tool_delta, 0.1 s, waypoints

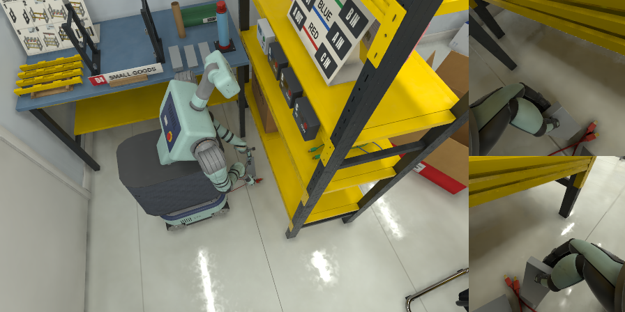R 51 1644 777, 23 83 50, 48 35 -80, 9, tips 13 29 104, 17 50 105, 3 50 105. L 39 1650 935, 29 83 -47, -4 -48 -88, 9, tips 13 -28 104, 17 -49 105, 4 -49 105. Base. Camera 1829, -4 86 50, 100 5 0

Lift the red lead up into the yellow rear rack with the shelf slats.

R505496489501500500491t503519493i500488496m501494497 L503506490500500500491t502480492i500512496m500507497 B501500500
